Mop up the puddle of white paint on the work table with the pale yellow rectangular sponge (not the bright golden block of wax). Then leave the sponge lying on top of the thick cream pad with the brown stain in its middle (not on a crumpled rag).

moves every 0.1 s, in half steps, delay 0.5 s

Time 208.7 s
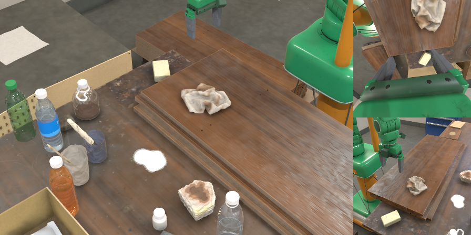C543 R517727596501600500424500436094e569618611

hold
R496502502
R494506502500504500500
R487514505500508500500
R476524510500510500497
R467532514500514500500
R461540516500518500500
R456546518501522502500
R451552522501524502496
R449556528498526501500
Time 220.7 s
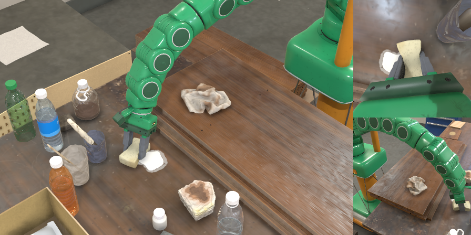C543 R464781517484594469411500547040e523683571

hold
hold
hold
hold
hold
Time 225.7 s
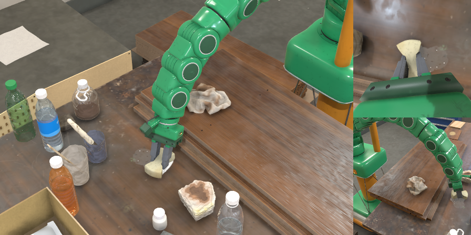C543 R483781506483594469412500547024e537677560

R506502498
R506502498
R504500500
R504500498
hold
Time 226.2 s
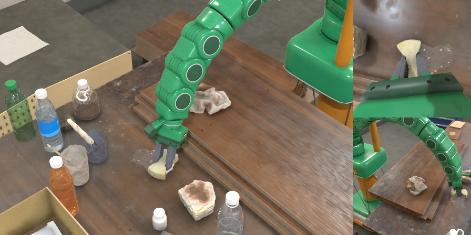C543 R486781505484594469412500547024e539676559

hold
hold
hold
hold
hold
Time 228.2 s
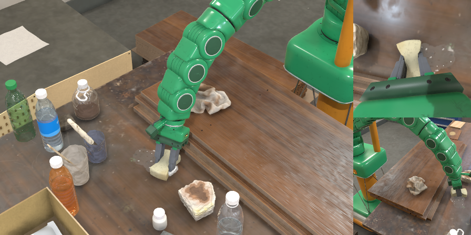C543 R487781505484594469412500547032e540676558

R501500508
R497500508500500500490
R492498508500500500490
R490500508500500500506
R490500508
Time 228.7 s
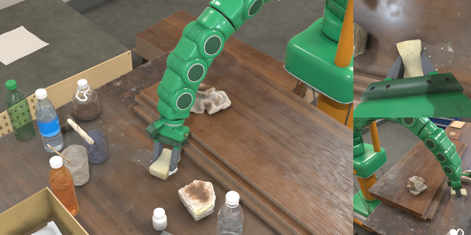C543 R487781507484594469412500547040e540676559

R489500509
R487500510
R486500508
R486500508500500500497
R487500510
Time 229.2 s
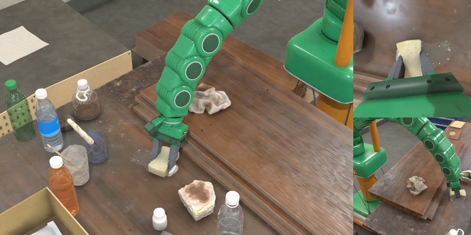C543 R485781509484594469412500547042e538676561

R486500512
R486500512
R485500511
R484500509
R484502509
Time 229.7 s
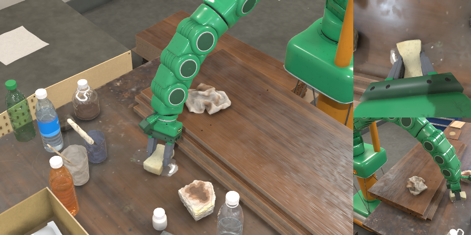C543 R481781511484594469412500547041e536676563

R483502507
R482500508
R482498508
R481498506
R481498506
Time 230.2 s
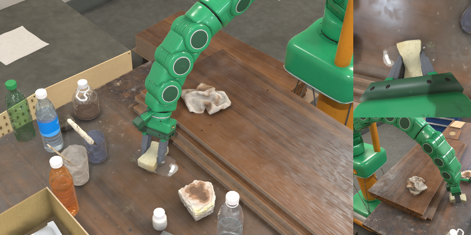C543 R477781514484594469412500547041e532678566

R482498508
R482498508
R483500507
R488500507
R488498507
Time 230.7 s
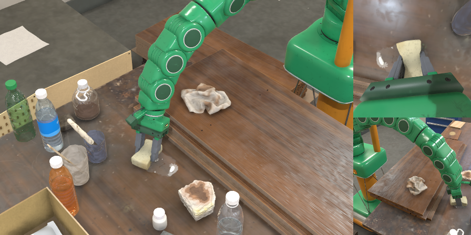C543 R472781516484594469412500547041e529679568

R487498505
R490500506
R490500506
R487500505
R487502505
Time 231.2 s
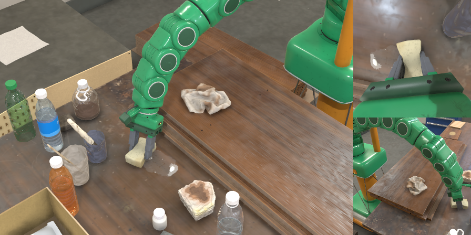C543 R468781518484594469412500547041e526681570

R489502505
R491502504
R493500503
R494500502
R494500502
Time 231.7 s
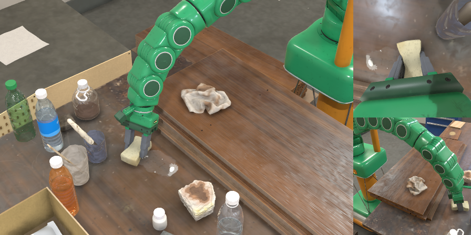C543 R464781519484594469412500547041e524682572

hold
R498500501
hold
hold
hold
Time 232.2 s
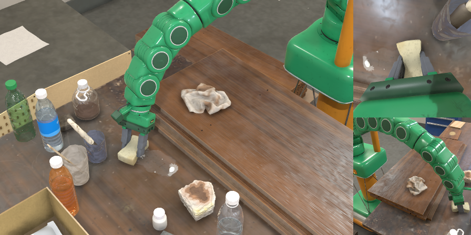C543 R463781520484594469412500547041e522683573

hold
R502498499
R503494497
R505486496
R508480494
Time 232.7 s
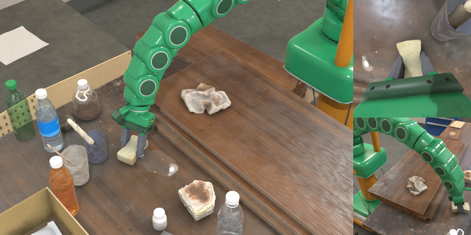C543 R463781520484594469412500547041e522683573

R512482493
R518486491
R526486485
R532486478
R541488472
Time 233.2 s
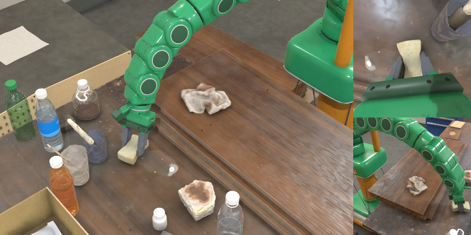C543 R464778519484594469412500547041e524681572

R548490469
R551496470
R551502470
R549502467
R546500466
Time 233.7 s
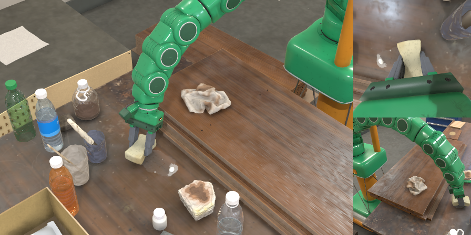C543 R473774513483594469412500547041e530676568

R542502470
R537506478
R531512485
R523514488
R516518491
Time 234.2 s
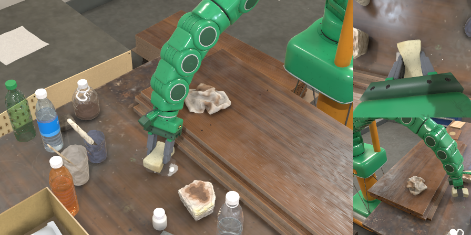C543 R485775506484594469412500547041e539673560

R508520494
R503516497
R501508497
hold
hold
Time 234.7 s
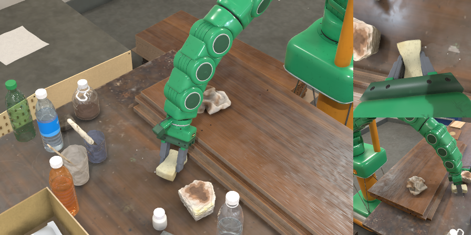C543 R492779501484594469412500547041e544674556

hold
hold
hold
hold
hold
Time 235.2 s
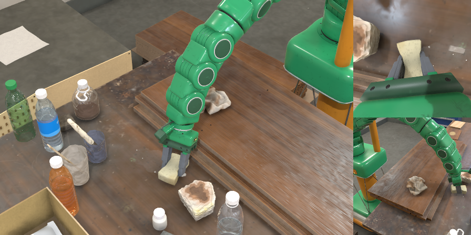C543 R493781501484594469412500547041e544675555

hold
R498500501
R496500502
R496500502
R494502502
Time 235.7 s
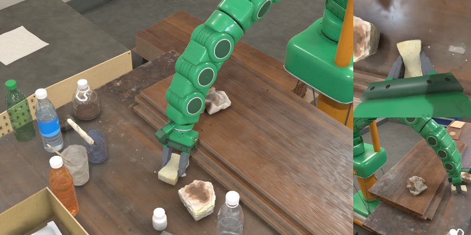C543 R493781501484594469412500547041e544675555

R493502503
R491502504
R492502506
R490502506
R490502506
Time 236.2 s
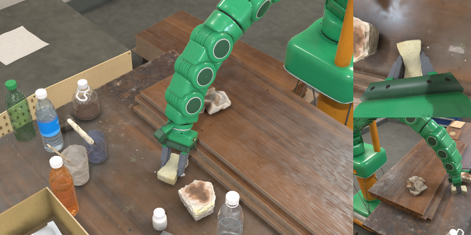C543 R491781501484594469412500547041e544676555

R490502506
R490502508
R490502508
R489500509
R485502511
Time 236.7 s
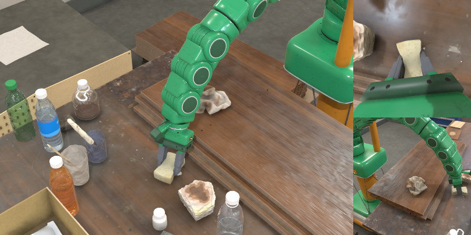C543 R489781502484594469412500547041e541676557

R485502511
R485502511
R485500511
R484500509
R484500509
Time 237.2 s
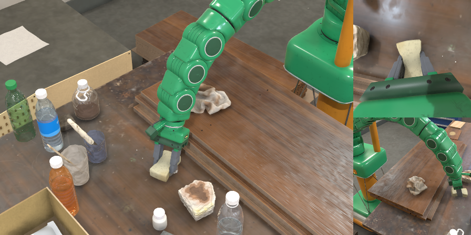C543 R485781505484594469412500547041e539677559

R485500511
R484498513
R484498513
R482498514
R482498514
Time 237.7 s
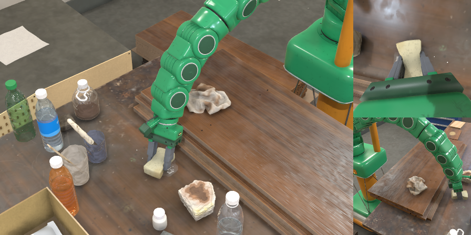C543 R481781507484594469412500547041e536678561

R482498514
R481500512
R481500512
R484500513
R484500513
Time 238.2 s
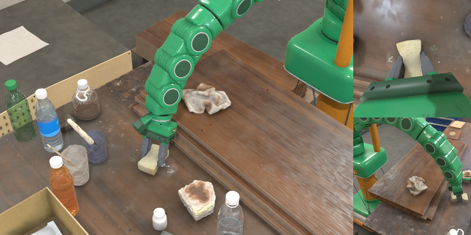C543 R477781511484594469412500547041e533679564

R486500512
R486500512
R487500510
R487502510
R487502510
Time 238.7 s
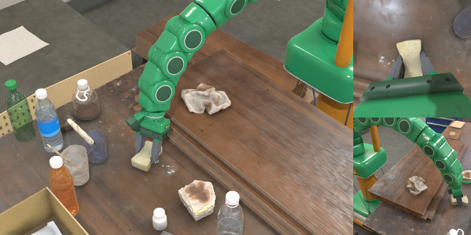C543 R472781514484594469412500547041e529680567

R487500510
R486500508
R487502505
R490502506
R490502506
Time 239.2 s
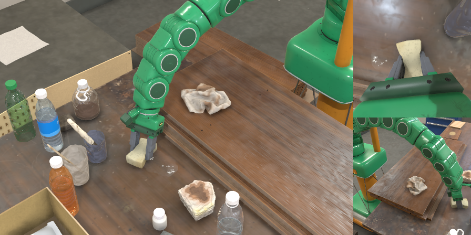C543 R468781518484594469412500547041e526681570

R492502506
R493500505
R493500505
R493502505
R494502502
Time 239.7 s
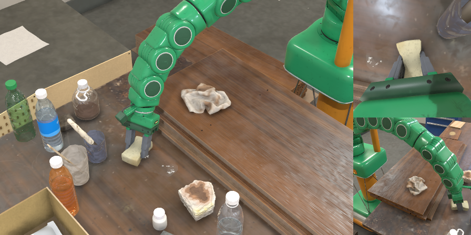C543 R465781519484594469412500547041e524682572

R494500500
R496500502
hold
hold
hold
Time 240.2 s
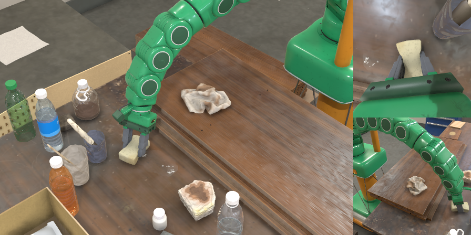C543 R463781520484594469412500547041e523683573

R501500497
R507500495
R513502490
R516502487
R522502485
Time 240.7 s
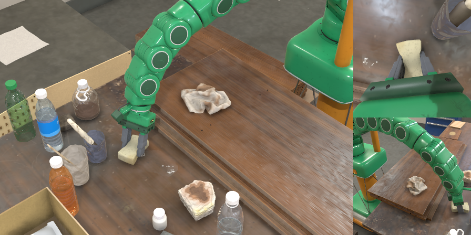C543 R463781520484594469412500547041e523683573

R525502483
R527500480
R526500479
R528498478
R528498480
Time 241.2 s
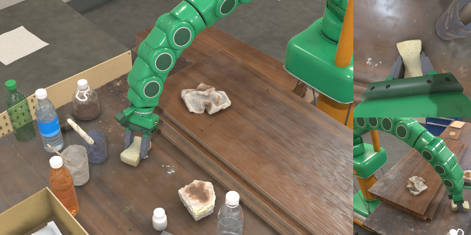C543 R466781518483594469412500547041e525682571

R527498482
R524498484
R520498485
R519498488
R519500488
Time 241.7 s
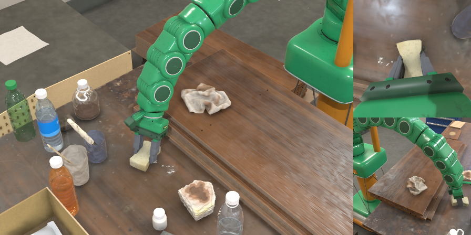C543 R474781513484594469412500547041e530680566

R519500488
R517500489
R515500489
R513500490
R513502490
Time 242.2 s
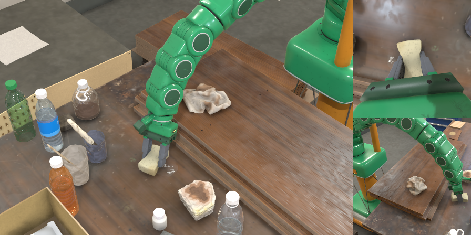C543 R480781509484594469412500547041e534678563

R511502491
R511500491
R511500491
R511502491
R510502492
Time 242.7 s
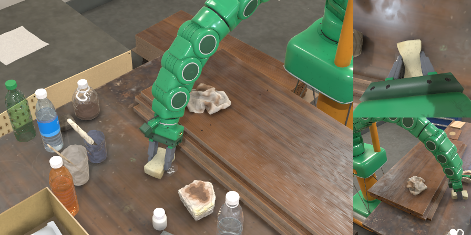C543 R483781506484594469412500547041e537677560

R510502492
R512502493
R512502493
R512502493
R512502493
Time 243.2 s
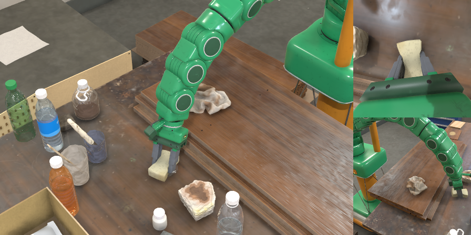C543 R486781503484594469412500547041e539677558

R512502493
R513502495
R513500495
R512500493
R511500491
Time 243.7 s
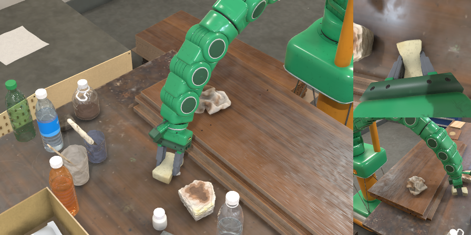C543 R490781501484594469412500547041e542677556

R511498491
R511498491
R511500489
R510500487
R509500490
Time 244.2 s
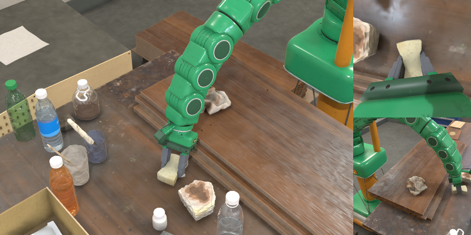C543 R493781500484594469412500547041e544676555

R510500492
R510500492
R508500492
R507500495
R507500495
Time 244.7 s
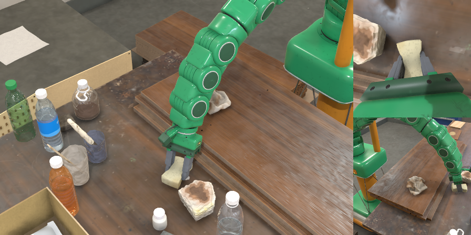C543 R496781497484594469412500547041e547676553

R507500495
R505500496
hold
R501502497
hold
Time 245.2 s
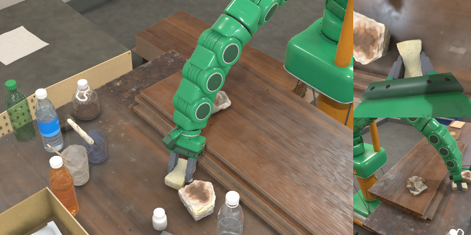C543 R498781495484594469412500547041e548676551

R500500500
hold
hold
hold
hold
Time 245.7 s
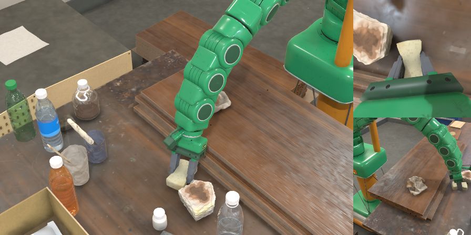C543 R498781495484594469412500547041e549676551

hold
R500496500
R500490500
R500482500
R498474501
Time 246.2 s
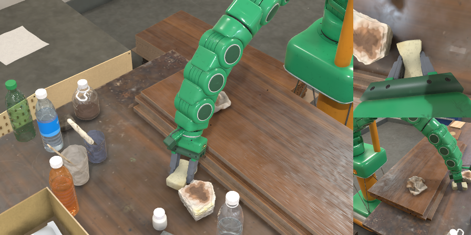C543 R498781495484594469412500547041e549676551

R498466501
R499462498
R500458496499498498500
R501456493
R508456482502498499500
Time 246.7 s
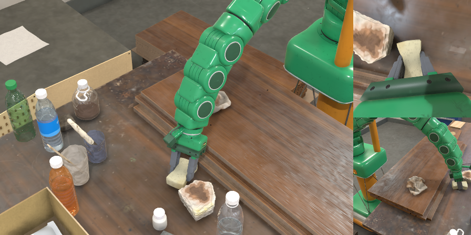C543 R498776495484594469412500547041e549673551

R513458469502496499500
R517464458500496500500
R520472455498496501500
R523486456500496500500
R521498457499496498500
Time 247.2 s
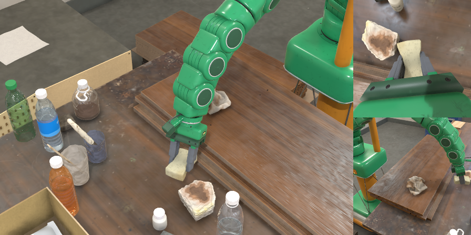C543 R499766493484594469411500546041e551667552

R522500459
R520500464498498501500
R517500467498498501500
R513498473500496500500
R509498481
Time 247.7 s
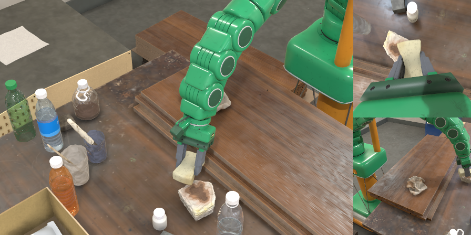C543 R504760480486594469409500542041e554667547

R505500487
hold
R499500498
hold
hold
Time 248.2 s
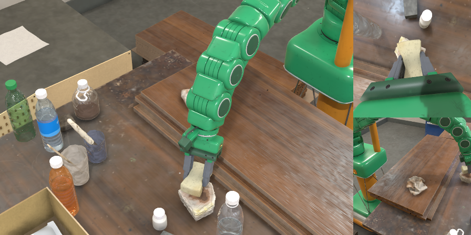C543 R508760473486594469408500540041e555670543

R501502502
R501506502
R503510501
R502512499
R504514498
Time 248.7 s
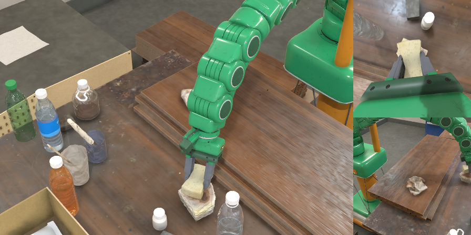C543 R508760472486594468408500540041e555670543

R504516498
R504518498
R502518499
R502516499
R504512498
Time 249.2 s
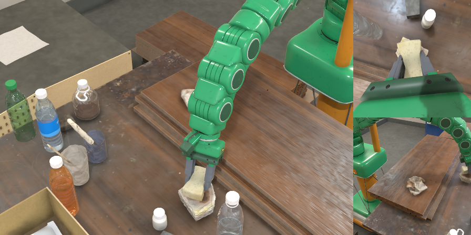C543 R509764472486594468408500540041e555672542

R504510498
R502506499
R500502500
hold
hold
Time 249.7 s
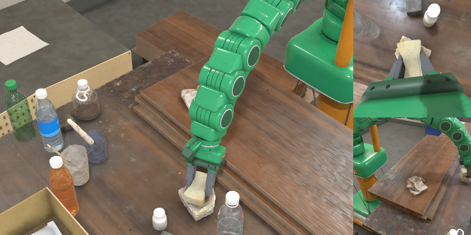C543 R510768472486594468408500540041e555675541

R500500500500500500508
hold
hold
R500498500
R500498500500500500510
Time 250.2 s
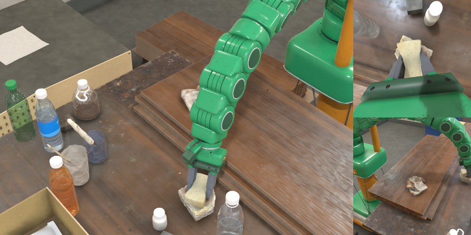C543 R510769472486594468408500540041e555675541

hold
hold
hold
R500500500500500500513
hold
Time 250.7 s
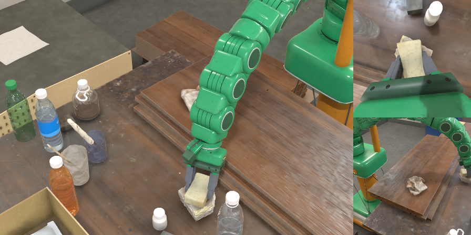C543 R510769472486594468408500540060e555676541

hold
hold
R500498500500500500512
hold
hold
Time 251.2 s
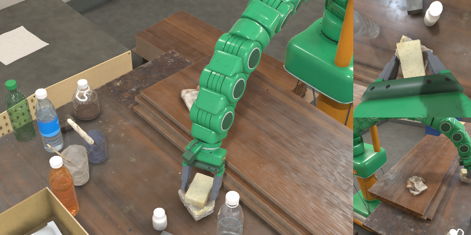C543 R510769472486594468408500540073e555676541

hold
R501498502500500500509
R501492502
R502482504
R504472505
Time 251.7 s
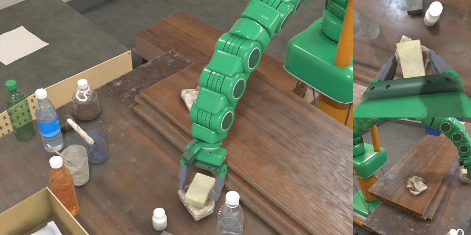C543 R510769472486594468408500540085e555676541

R505462507
R505454511500500500500
R504448516
R503444518
R505446524
